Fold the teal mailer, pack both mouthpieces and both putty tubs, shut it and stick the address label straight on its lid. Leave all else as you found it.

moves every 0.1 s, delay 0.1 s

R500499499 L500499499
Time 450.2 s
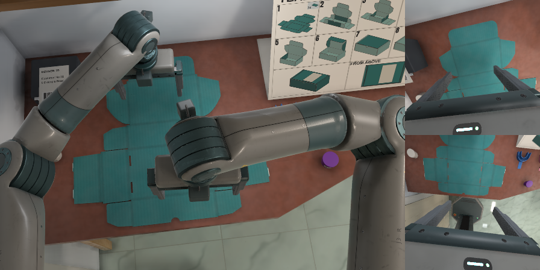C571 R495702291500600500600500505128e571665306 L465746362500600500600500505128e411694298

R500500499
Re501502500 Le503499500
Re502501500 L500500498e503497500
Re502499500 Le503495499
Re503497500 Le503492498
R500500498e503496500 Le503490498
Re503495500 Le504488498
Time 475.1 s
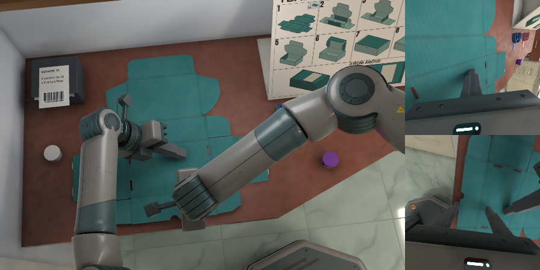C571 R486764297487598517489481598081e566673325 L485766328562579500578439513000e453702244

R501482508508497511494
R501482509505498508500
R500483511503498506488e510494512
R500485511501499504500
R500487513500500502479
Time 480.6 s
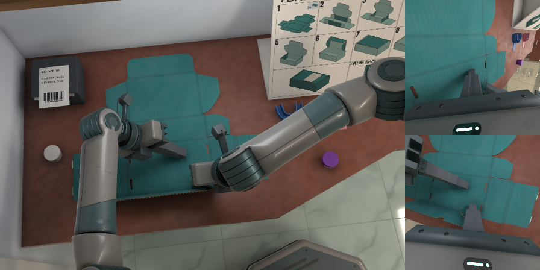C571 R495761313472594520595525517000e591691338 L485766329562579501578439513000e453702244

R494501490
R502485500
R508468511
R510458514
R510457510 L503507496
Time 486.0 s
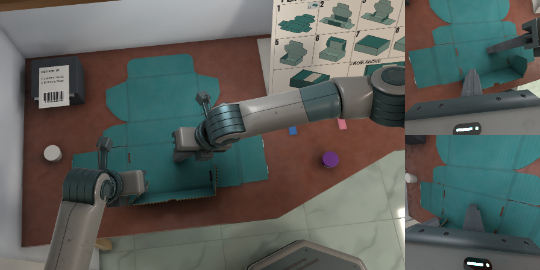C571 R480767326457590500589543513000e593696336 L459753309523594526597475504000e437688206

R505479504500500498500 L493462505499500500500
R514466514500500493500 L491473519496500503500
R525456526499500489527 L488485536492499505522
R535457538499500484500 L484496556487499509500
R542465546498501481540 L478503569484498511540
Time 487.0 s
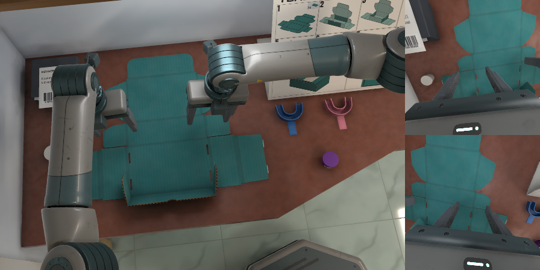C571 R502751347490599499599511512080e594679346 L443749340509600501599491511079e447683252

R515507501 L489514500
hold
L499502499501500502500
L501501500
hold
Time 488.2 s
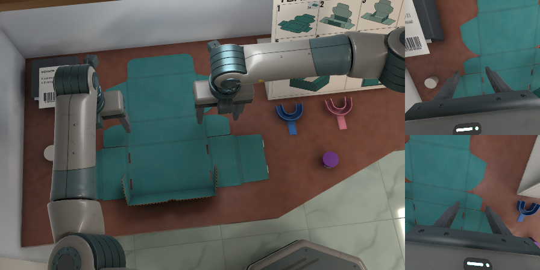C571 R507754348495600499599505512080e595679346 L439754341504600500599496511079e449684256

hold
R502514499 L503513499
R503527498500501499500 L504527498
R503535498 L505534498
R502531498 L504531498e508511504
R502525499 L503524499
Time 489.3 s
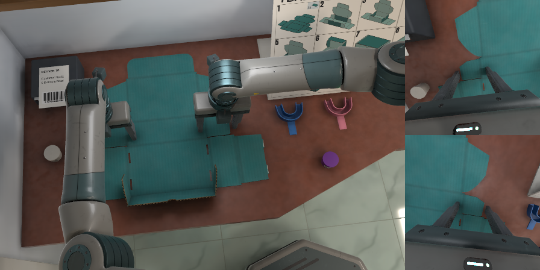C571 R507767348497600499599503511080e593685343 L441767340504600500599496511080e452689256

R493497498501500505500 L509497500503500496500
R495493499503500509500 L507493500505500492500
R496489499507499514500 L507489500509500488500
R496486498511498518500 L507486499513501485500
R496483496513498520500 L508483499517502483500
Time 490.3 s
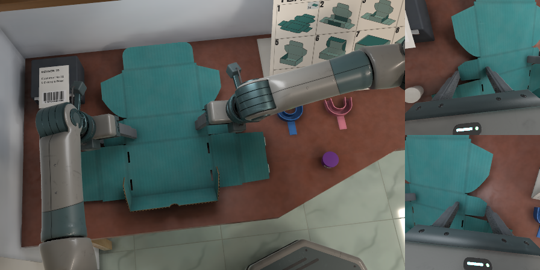C571 R505761347472594517595525516079e607686349 L443760339525594522596474506079e446692241

R477480497491500501500 L528484506492501498500
R464479493486499503473 L542488509487502496462
R455484491483499507500 L551496510485503492500
R501499499500500501500 L502499500500500500500
R530516506506502495500 L473502492505498505520
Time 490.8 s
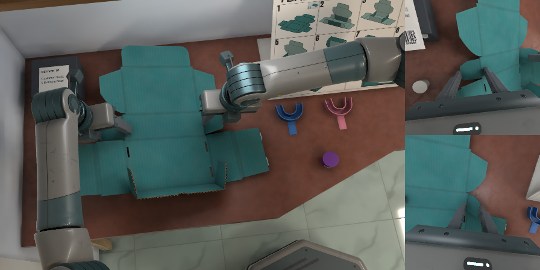C571 R499755347475597507596524514035e601682348 L447753340525596513596473509053e447688247

L459495488
hold
R505499500 L497497498
R504501501499500501466 L500499500500500501460
R508503501494501506500 L501500500500500501460
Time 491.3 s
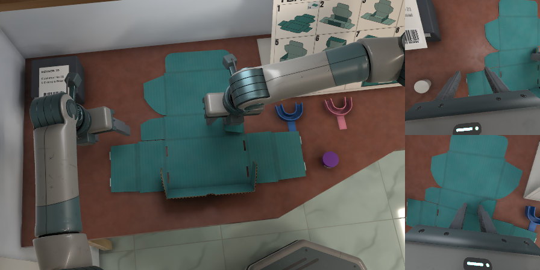C571 R507759349480597513597519513034e605682349 L440754338521596518597477510073e445688243

R512505499490502512506 L501499499500500500460
R512509499487501517500 L501498499500500500466
R510511500487501518518e547531500
R505511500490500515500
R502509500494500510500
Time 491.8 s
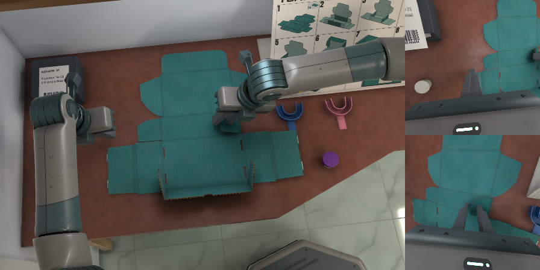C571 R510761349466594502594534509021e617688351 L440754339521596518597477510000e445688243

hold
R501500500
R508488500500500498500
R516474500501500493500
R526460501501500486500 L502498499
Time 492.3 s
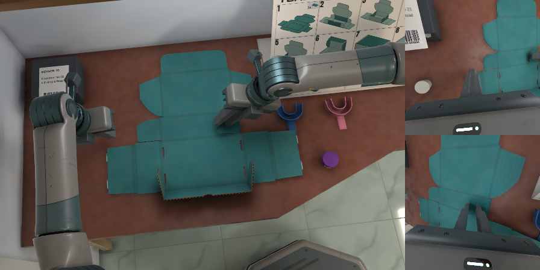C571 R510763349459591497591542507021e623693351 L440754339521596518597477510000e445689243

R528452499501500483505 L505498500499500501500
R513453491501500490500 L517499503497500504500
R493461477501500500485 L532500507494501507526
R479479455502499509500 L548501512490502511500
R475496438502499515483 L556500515488502513540
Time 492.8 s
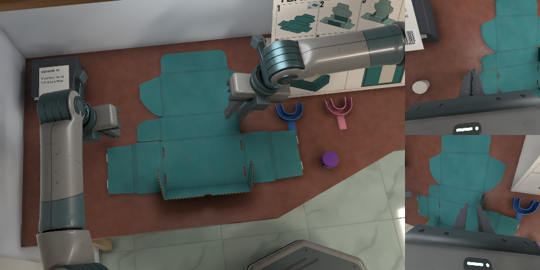C571 R516747347471596499595529508024e621681355 L444754339518597515598480510019e446689245

R477515431502499517500 L552500514489502512538
R480528436502499516495 L541499510492502509524
R487537456 L525499505495501506500
R493538475501500506500
R498528490 L505499500
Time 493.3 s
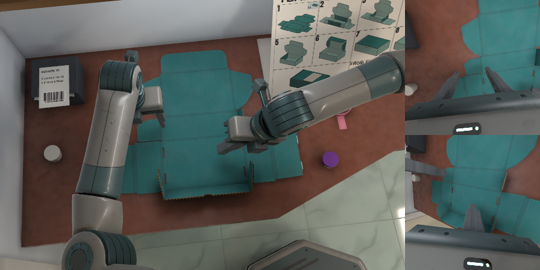C571 R507752324453588501588546510000e619693350 L461755345504600502600496509080e453689258

hold
hold
hold
hold
hold
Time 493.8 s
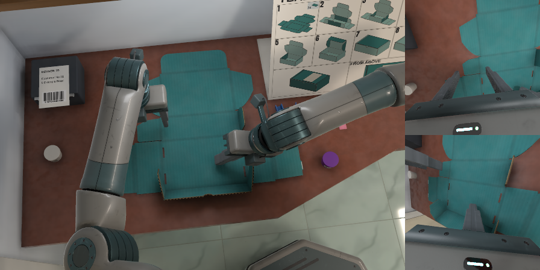C571 R507760322452587501587548509000e620698347 L462755345503600501600497509080e454689259

hold
R501499500
R501499501
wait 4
R500499499 L499499498 B500500499
R498499497500499500500 L496499496 B499500496
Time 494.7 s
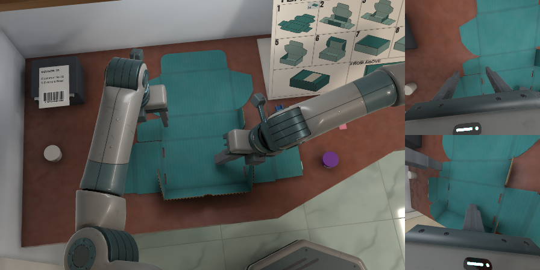C571 R506760322452587501587548509000e620698347 L462755345503600501600497509080e454689259

R494498495500498500500 L492499492500499500500 B499499492
R489498492500497500500 L488499489500497500500 B498498489
R485498490500496500500 L483498485500496500500 B497498486
R482499489500496500500 L479499482500495500500 B496498483
R478499486500495501500 L474498478500495500500e486495481 B496497480
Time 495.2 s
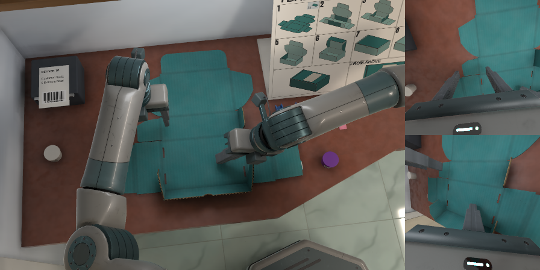C571 R507760323452588501587548509000e622698345 L463755346503600501600497508080e454689260

R476499485500495501500 L472499476500495500500 B496497478
R474499484500494501500 L470498476500495500500 B496497477
R474499484500494500500 L469499475500494500500 B496497477
R473499484500494500500 L468499475500494500500 B496497477
R474499484500494500500 L470499475500494500500 B496497478
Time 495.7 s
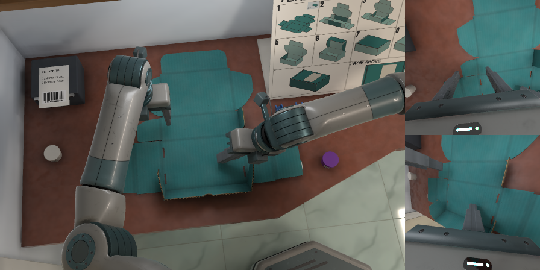C571 R508760323451587501587548509000e624697340 L464755346504600501600496508080e453688260

R476499485500495500500 L472498477500495500500 B496498479
R478498486500495500500 L475498479500495500500 B497498482
R482498488 L478498482500496500500 B497498485
R485499491500497500500 L482499485500496500500 B498498488
R489499493 L488499489 B498499491
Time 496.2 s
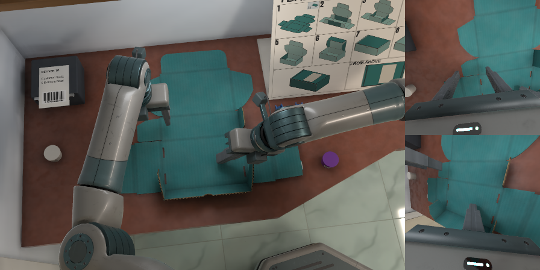C571 R507760323452588501587548509000e624696334 L463755346504600501600496508080e452687260

R494499496500498501500 L492498493
L496499496
hold
hold
hold
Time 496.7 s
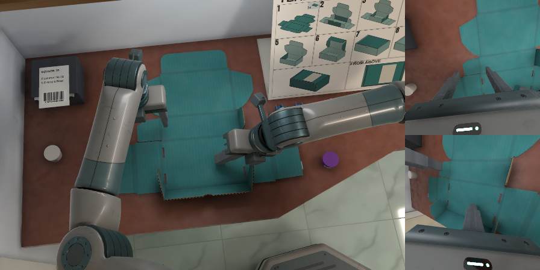C571 R506760322451587500587548510000e624696333 L462755345504600501600496509080e452686259

hold
R497508497 L502511498
R494517496 L502524498
R494521495500499500500 L502530497499500500500
R497519497 L502528498
R500516499 L502522498
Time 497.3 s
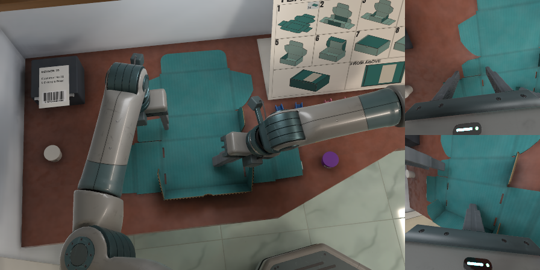C571 R505764321451587500587548510000e622698331 L462761344504600501600496509080e453689259

R501514499 L503517499
R502512499 L505511499
L507507500
L509503501
L510500501500500499500
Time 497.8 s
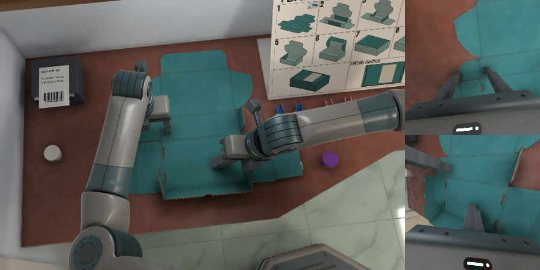C571 R504766321450587500586550511000e622699330 L464767344504600500600496509080e455692259

L510497501502500496500
L509493500505501492500
L508489500510501487500
L508485499513502484500
L508484498516502482500
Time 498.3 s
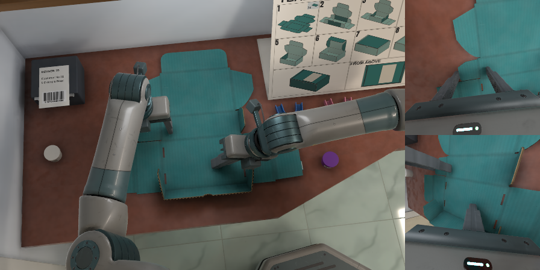C571 R504766321450587500586549510000e622699330 L464766344508600504599492508082e453692256

L509483498516502483500
L511483498513502487500
L513482499508501492493
L515482500502500497500
L519484501496500498479
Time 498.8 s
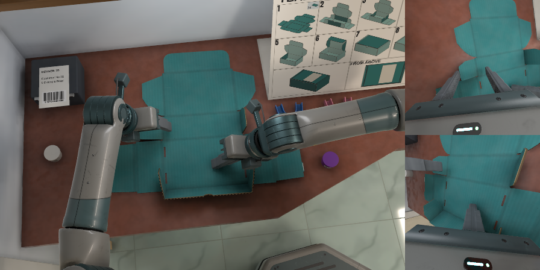C571 R505766321450587500586549511000e623699330 L465760344525594523597474502076e448692243

L523487502490500498500
L524491504486499497480
L524492504484499496500
L527499502484500494489
L528507502489500491500
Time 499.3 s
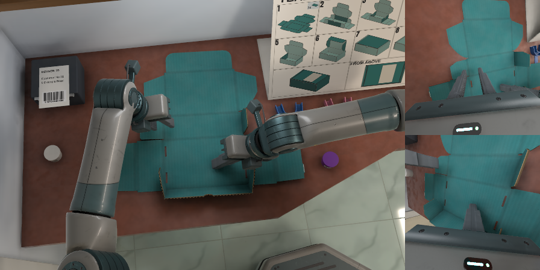C571 R505766321450587500586550510000e622699330 L473755345527596512596472505035e450691252

L528515502494501488500
L524520501498500488500
L519521501500500490500
L512517500
L507512501501500497503
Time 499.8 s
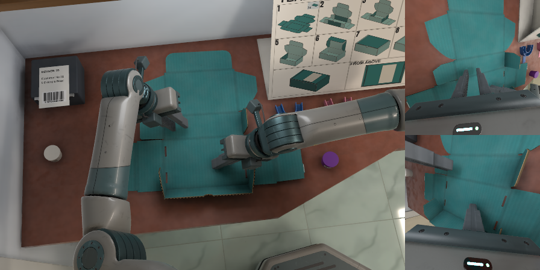C571 R505766321451587500586549510000e622699330 L483760346540592503591460508024e456695259

hold
L500501500500500501495
L494489499500500503500e495490502
L486476499499500507500
L476461498499500513500
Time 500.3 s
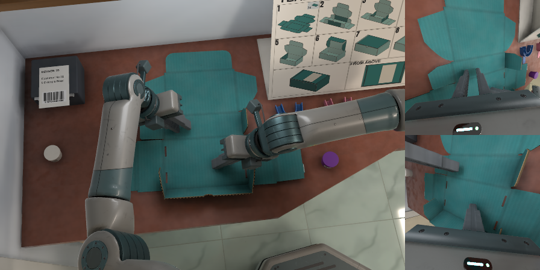C571 R505766321451587500586549511000e622699330 L484763346541591504591458508022e457696259

L470455498497501518500
L471461503490502519500
L477475509482503517507
L483487513477503514500
L487494515475503512500
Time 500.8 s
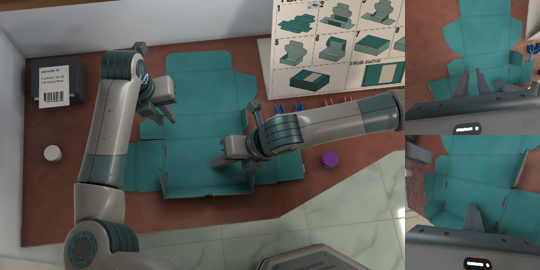C571 R505766321451587500586549511000e622699330 L474749346522597496597478509027e455686265

L489496514476503511500
L490500512478503509509
L493513508484503507500
L496523505490502505500
L498522502
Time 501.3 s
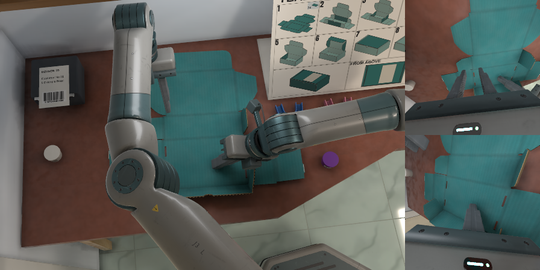C571 R505766321451587500586549511000e622699330 L469748352509593465599494510038e473678291

L499514500
hold
hold
hold
hold
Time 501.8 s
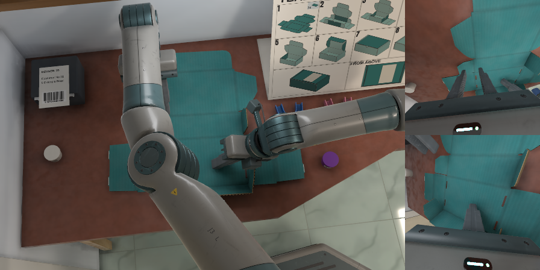C571 R505766321451587500586549511000e622699330 L469754352507592461600497509038e480678296

hold
hold
L501501500
hold
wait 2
R500506500 L500498497505500500500
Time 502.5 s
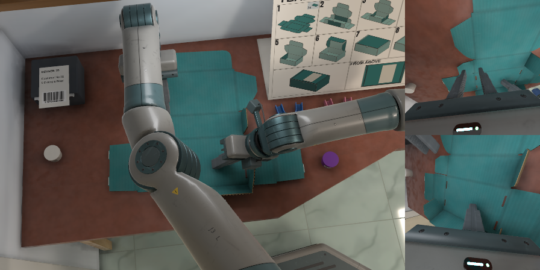C571 R505766321450587500586549511000e622699330 L469755353506592461600497509038e480678296

R500502500 L498496493510500500500
R500498500 L497494490515500500500
R500495500 L497493488517500499500
R500491500 L498492488517501499500
R500486512501501500500 L496501487518501499520
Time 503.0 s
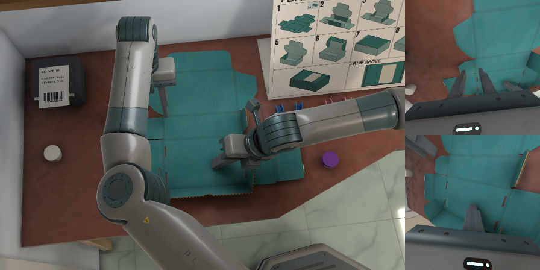C571 R504766321451587500587548510000e622699330 L468753350506597476600496508038e467682284

R499480533503502500500 L491519486521501501500e464515442
R498481556504502500500 L489533486520501501529e471518446
R496486572505503501500 L492537490514500501500
R496497568 L497532495
R498509549503502501500 L501526498
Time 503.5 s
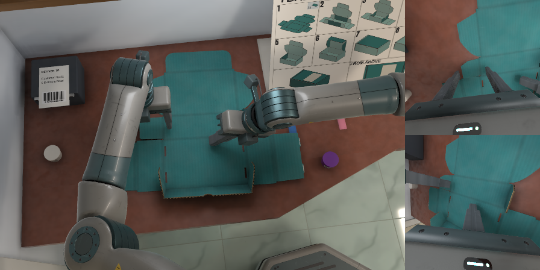C571 R503760338451587504587548510000e621693333 L464762346504600499600496505079e454688263

R501517526 L502518499
R501518509 L502510499
R501518501
R500517500
R501515500 L503503498
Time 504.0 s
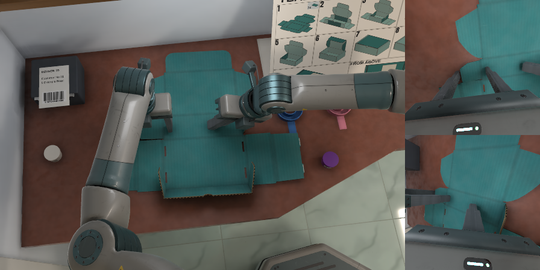C571 R502766347451587506587549510000e619693332 L464767346504600501600496506079e455690261

L507503498
L511502499
L514502499
L514500500501500498500
L513497500503500495500
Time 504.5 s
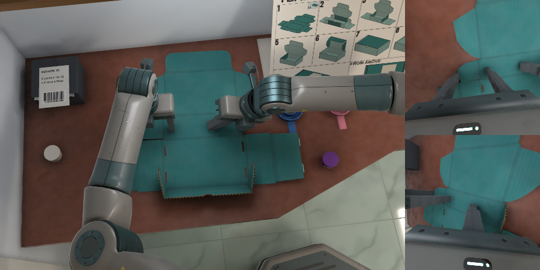C571 R502766347450587506587549510000e619694332 L466767346503600501600497506080e455691261

L512493499506501491500
L512489499510501486500
L512486498513502483500
L513485498516502481500
L513484498514502483500
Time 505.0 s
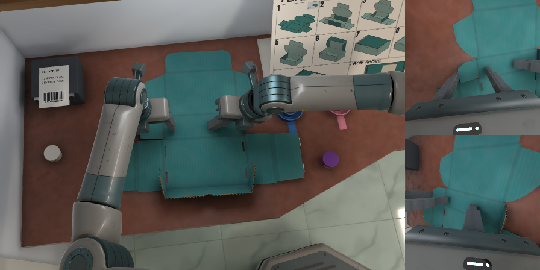C571 R502766347450587506587549510000e619694332 L466764346514598512599485503081e452691255

L514484499510502487500
L515484499504502492474
L517486500499501496500
L513488501497501499500
L507491501497500500500
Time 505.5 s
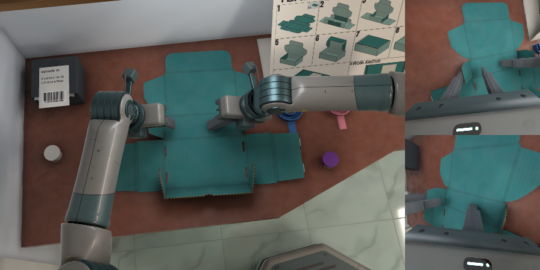C571 R502766347450586506586549510000e619694332 L471758345526594522596473499055e448691246

hold
hold
R502511500
hold
hold
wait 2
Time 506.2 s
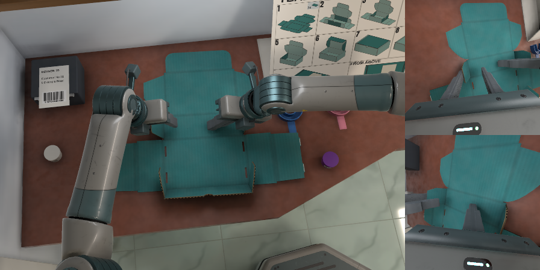C571 R502766347450586506586549510000e619694332 L472756346526594520596473500055e448690248

hold
L501499501
hold
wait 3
L507497500494500500500
L513495500489499499480
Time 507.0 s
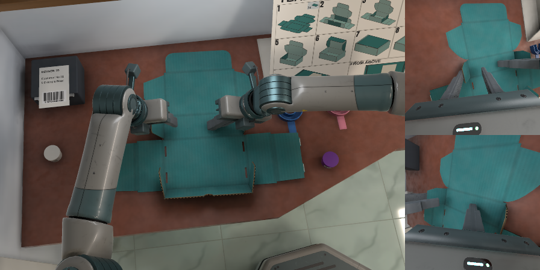C571 R502766347450586506586549510000e619694332 L472756346526594519596473500055e448690248

L521496501485499497500
L527501501484500495484
L529508501489500491500
L528514501494501489500
L523519500498500489500
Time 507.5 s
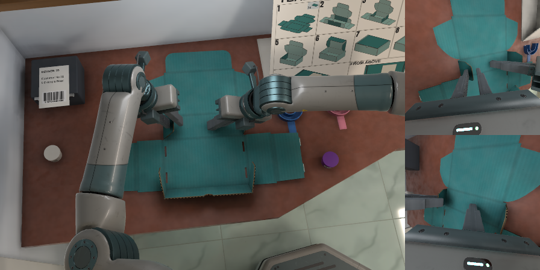C571 R502766347450586506586549510000e619694332 L480756346532595503594467506024e453690259

L518521500500500491500
L512518501500500494500
L508513500500500497503
L504507500500500499503
L501501500500500500497
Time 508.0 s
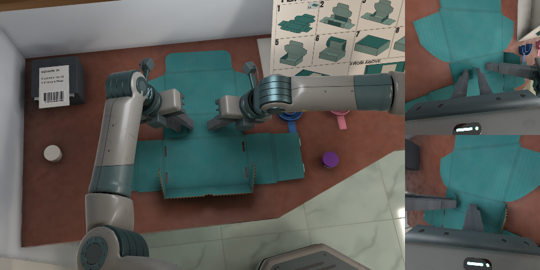C571 R502766347450586506586549510000e619694332 L486763346542591502591458506027e457695260

L494490500500500503500
R501509500 L487478499500500506500e491483501
R501500500 L476462499500500513500
R502489496 L470454499498500518500
R504481477499500499500 L472461504490502519500
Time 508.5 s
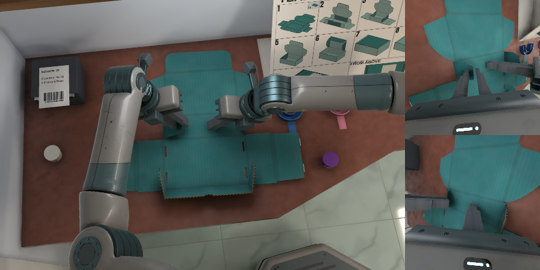C571 R502766347451587506587549510000e619694332 L482757346534594502594465506022e455692260

R506476455498500500500 L479473509482503517507
R509480443497500500500 L486485512477503514500
R509488444497500500500e506509497 L489492513476503513500
R508495449497499500500 L489495513476504512500
R505501456497499500500 L490501511479503511509
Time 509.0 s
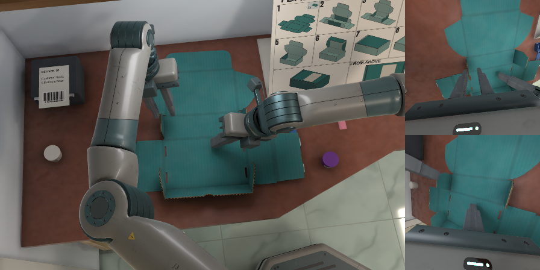C571 R505760331451587504587549509000e622693334 L473748350514597478599487507029e461681276

R504510467 L493514508484503508500
R503515480 L497523504
R502513489 L499521501495501503500
hold
hold
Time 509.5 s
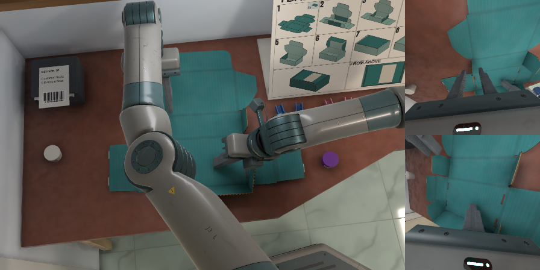C571 R506764321451587502587549508000e623698331 L470754353506592461600496506038e479678295

hold
hold
R502504500 L503509495
R501508501 L504519491
R501512501500501500500 L504524489501501500500
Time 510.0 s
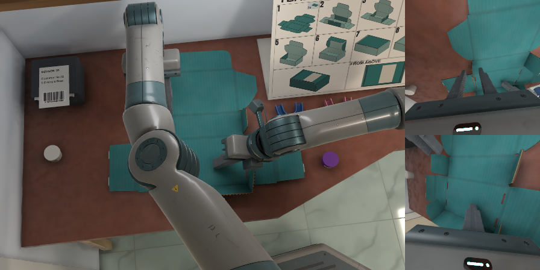C571 R506765321451587502587549508000e623699331 L470756353506592461600497506038e481678297

R500512500 L503521490
R501510500 L502513493
L501506496500500500462
hold
hold
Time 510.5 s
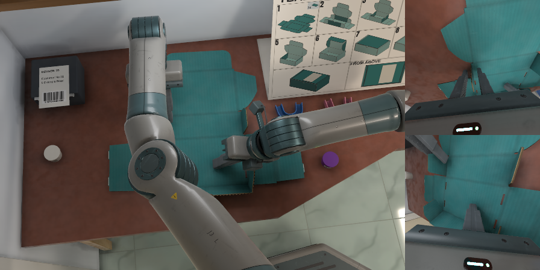C571 R505766321450587502587549508000e623700330 L471762350505592461600496505014e480683294

hold
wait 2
L502498499505500501500
L502496498511500503500
L502493496517500504500
L502492494522499505500e447507445
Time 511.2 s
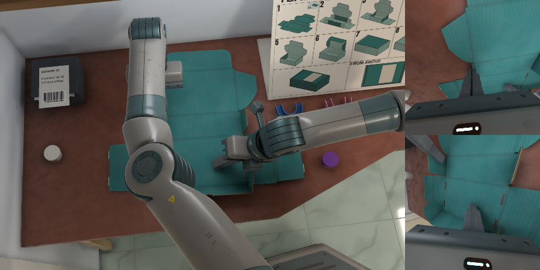C571 R505766321450587502587549508000e623700330 L471762350504593464600498505001e476683291

L502491493526499505500
L503491492529498506500
L503490490532498507500
L503491488536497508500
L503492485540496508500
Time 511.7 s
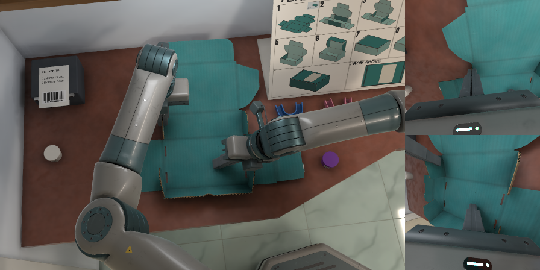C571 R505766321450587502587549508000e623700330 L471758348495600497600506508002e456686267

L503494483543495508500
L503496481544494508500
L503499481542495506500
L503501481540496504500
L502504483535499502500
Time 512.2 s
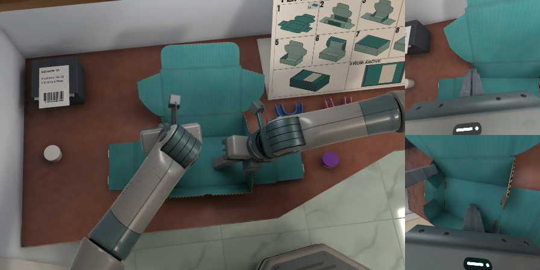C571 R505766321450587502586550508000e623700330 L472755342480583552597511520002e444690234

L502505484531500501500
L502506486525501500500e505515457
L502507487521501500500e508516466
L502507489516500500500
L502507491513500500500
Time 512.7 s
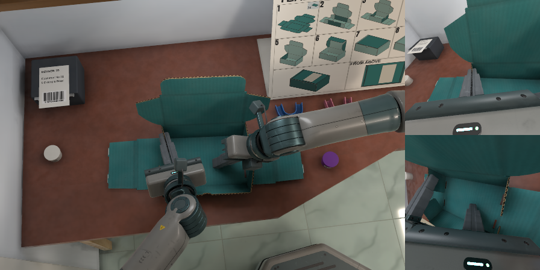C571 R505766322450587502587549508000e623700330 L473755337478550583597503524001e445697211

L502507492508500500500
hold
hold
hold
hold
